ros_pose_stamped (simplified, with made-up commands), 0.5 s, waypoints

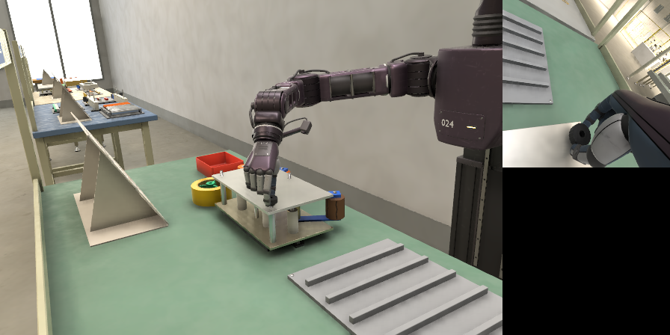R 593 -79 126, 0 0 -100, 70 71 0, 12, tips 12 22 104, 13 57 105, 6 37 60, -8 34 53, -18 33 48. Base. Camera 968 615 445, -42 -86 -30, -89 46 -7
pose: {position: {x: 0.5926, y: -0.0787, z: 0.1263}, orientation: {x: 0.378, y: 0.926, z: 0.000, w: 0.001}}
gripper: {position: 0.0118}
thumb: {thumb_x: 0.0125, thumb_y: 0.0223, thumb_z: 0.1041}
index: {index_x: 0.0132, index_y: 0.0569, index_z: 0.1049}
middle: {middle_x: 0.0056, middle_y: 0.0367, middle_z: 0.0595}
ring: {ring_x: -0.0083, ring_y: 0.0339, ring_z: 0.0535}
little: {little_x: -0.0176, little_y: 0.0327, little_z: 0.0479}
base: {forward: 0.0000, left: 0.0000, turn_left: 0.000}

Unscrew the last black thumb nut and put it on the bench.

pose: {position: {x: 0.5928, y: -0.0786, z: 0.1264}, orientation: {x: 0.275, y: 0.962, z: 0.001, w: -0.001}}
gripper: {position: 0.0000}
thumb: {thumb_x: 0.0136, thumb_y: 0.0358, thumb_z: 0.1005}
index: {index_x: 0.0148, index_y: 0.0443, index_z: 0.1012}
middle: {middle_x: 0.0056, middle_y: 0.0368, middle_z: 0.0547}
ring: {ring_x: -0.0083, ring_y: 0.0339, ring_z: 0.0507}
little: {little_x: -0.0174, little_y: 0.0330, little_z: 0.0454}
